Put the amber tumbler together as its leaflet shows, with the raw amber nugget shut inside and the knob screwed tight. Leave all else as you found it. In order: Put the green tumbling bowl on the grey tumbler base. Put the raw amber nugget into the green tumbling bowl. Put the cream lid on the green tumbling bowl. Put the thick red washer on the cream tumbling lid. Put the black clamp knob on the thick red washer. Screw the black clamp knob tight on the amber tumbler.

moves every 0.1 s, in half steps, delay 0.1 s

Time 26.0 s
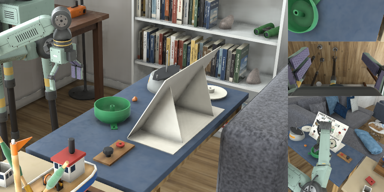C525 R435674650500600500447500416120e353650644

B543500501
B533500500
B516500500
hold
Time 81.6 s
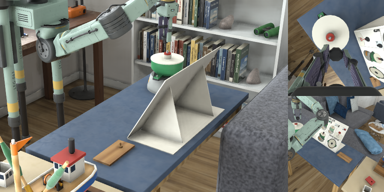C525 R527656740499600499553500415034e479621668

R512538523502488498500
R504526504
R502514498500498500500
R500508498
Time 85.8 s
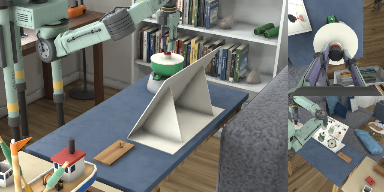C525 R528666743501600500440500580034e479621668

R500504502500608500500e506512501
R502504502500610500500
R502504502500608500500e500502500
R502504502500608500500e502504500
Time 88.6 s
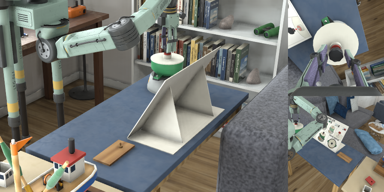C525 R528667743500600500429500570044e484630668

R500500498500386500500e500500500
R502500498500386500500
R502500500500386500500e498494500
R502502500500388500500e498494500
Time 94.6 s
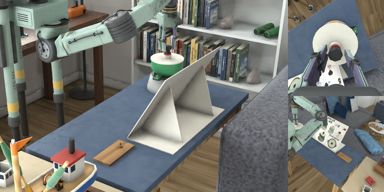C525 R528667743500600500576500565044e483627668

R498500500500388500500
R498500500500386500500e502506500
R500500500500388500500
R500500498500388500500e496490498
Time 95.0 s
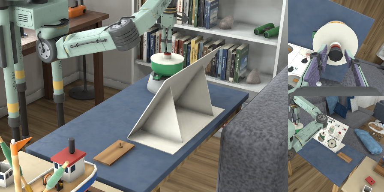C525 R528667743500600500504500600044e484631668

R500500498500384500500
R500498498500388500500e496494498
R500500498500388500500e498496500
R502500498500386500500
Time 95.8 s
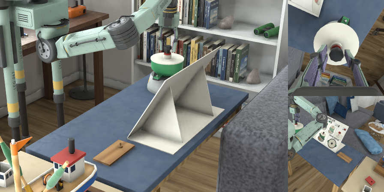C525 R528667743500600500400500496044e484631668

R502500500500386500500e500498500
R502500500500388500500e498496500
R502500500500384500500
R500500500500388500500e500502500
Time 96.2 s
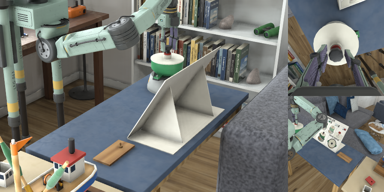C525 R528667743500600500436500423044e484631668

R500500502500388500500e500498502
R502500502500388500500e502498504
R500500502500388500500e500496502
R500500502500394500500
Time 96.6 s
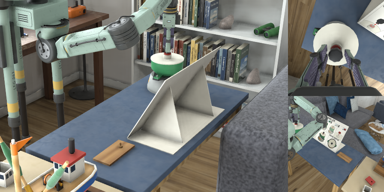C525 R528667743500600500514500401044e484630668

R500498502500434500500
R500500502500472500500
hold
hold
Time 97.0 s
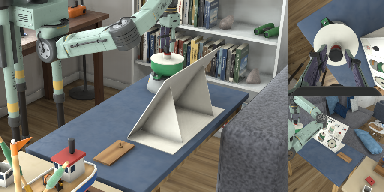C525 R528667743500600500552500414044e485632669

R500500498500502500460
R500500500500500500460
R500500500500500500460
R500500500500500500461
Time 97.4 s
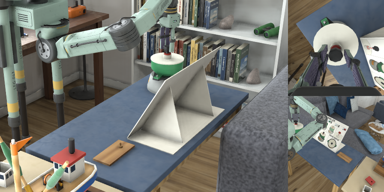C525 R528667743500600500552500414036e485632669

hold
hold
R502500498500508500500
R502500498500546500500
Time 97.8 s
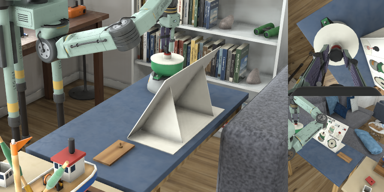C525 R528667743500600500551500414034e485632669

R502500498500588500500e486468497
R500500498500608500500
R500500498500614500500
R500500498500616500500
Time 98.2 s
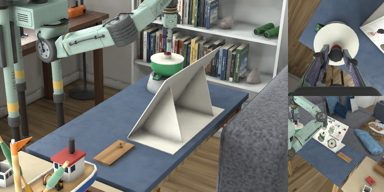C525 R528667743500600500491500400034e482625668

R500500498500612500500
R498500498500614500500e494488501
R498500498500612500500e498498498
R498500500500612500500e502504500
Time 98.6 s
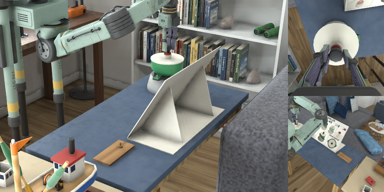C525 R528667743500600500420500440034e480621668

R498500500500612500500e500500500
R498500500500612500500e502504500
R498500500500612500500e500498502
R500500502500614500500e502504502
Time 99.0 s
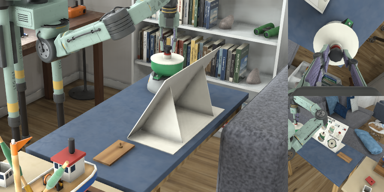C525 R528667743500600500402500518034e480622668

R500500502500612500500e500498502
R500500502500612500500e502502502
R500500502500614500500
R502500502500612500500e502500502
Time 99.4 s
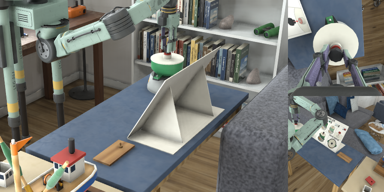C525 R527667743500600500446500584034e479621668

R502500502500612500500e502500502
R504498502500612500500e504506502
R504498502500614500500e500498502
R504498502500612500500e504506502
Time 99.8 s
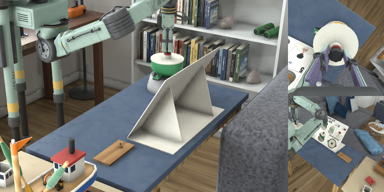C525 R527667743500600500525500597034e480621668

R504498502500614498500e500496504
R506498499500614498500e502504502
R506498499500616498500e498494502
R506498497500616500500
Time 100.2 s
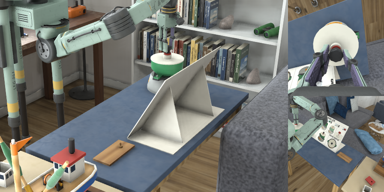C525 R528667744500600500588500547034e480622668

R506498497500604500500e490476505
R504498498498568500500
R504498498498526500500e500500502
hold
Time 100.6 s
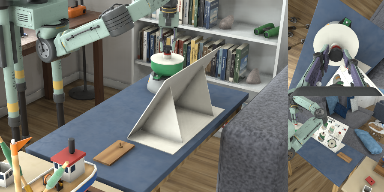C525 R528667744500600500599500488034e479619669

hold
hold
R502498498500454500515
R502498498500408500510
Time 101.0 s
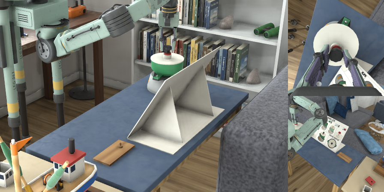C525 R528667744500600500600500491035e479620669

R502500500500388500500
R500500500500388500500
R498500500498388498500e518538500
R498502498498386500500
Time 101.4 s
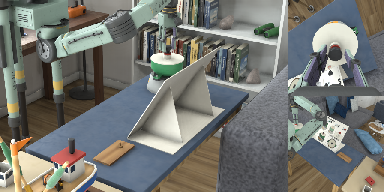C525 R528667743500600500576500565044e483628668

R498502500500386500500
R500500500500386500500e500502498
R498500498500388500500
R498500498500386500500e494490497
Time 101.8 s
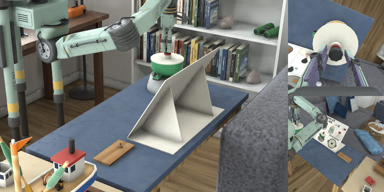C525 R528667743500600500503500600044e484631668

R500502498500386500500
R500500498500388500500e498494500
R500500500500388500500e498496498
R502500498500386500500e500500500
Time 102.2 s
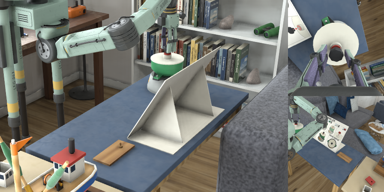C525 R528667743500600500428500570044e483630668

R502500498500386500500e500498500
R502500500500386500500
R500498500500388500500e500500500
R500500500500388500500e498498500
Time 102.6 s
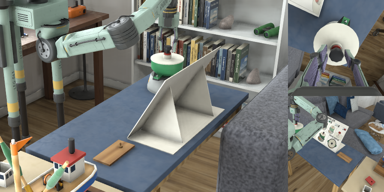C525 R528667743500600500400500494044e484631668

R502498500500388500500e500500502
R502498500500384500500e500496502
R500500500500386500500
R500500500500388500500e500500500
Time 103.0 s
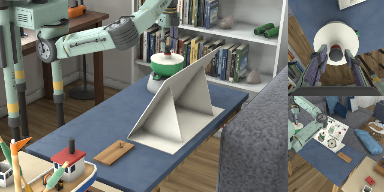C525 R528667743500600500437500423044e484631668

R502502502500386500500e500496504
R502500502500386500500e500498502
R500500502500388500500e500496502
R500500502500394500500
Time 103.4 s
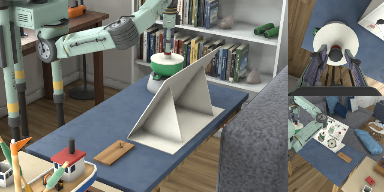C525 R528667743500600500514500401044e484630668

R500500500500434498500
R500500500500474500500
hold
hold
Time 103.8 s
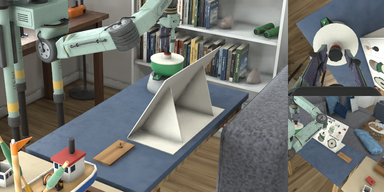C525 R528667743500600500552500415044e485632668

R500500500500500500460
R500500500500500500460
R500500500500500500460
hold
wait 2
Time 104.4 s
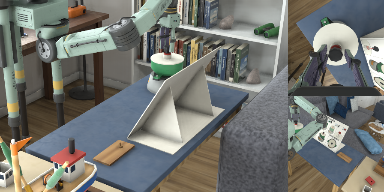C525 R528667743500600500552500415042e485632668

R500500500500500500460
R502500498
hold
hold
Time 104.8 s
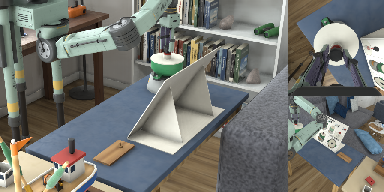C525 R528667743499600500552500415034e485632669

R502500498500508498500
R502500498500548498500
R502502498500588500500
R502502496500610500500e482462498
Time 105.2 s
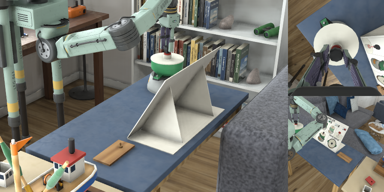C525 R528667743500600500532500405034e484629668

R502502496500616500500
R502500496500616500500
R500500498500614500500
R500500498498614500500e496490500
